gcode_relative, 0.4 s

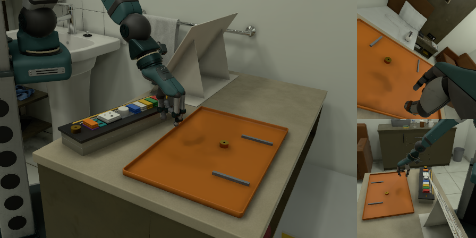R 285 -546 88, 4 1 -100, 30 -95 0, 17, tips 15 24 124, 15 69 125, 6 44 74. Base. Camera -97 -1274 475, 44 79 -43, 89 -46 6

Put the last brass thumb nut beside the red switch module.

G91 G1 X55.5 Y-20.8 Z-12.3 A0.0 B0.8 C5.0 S17.3
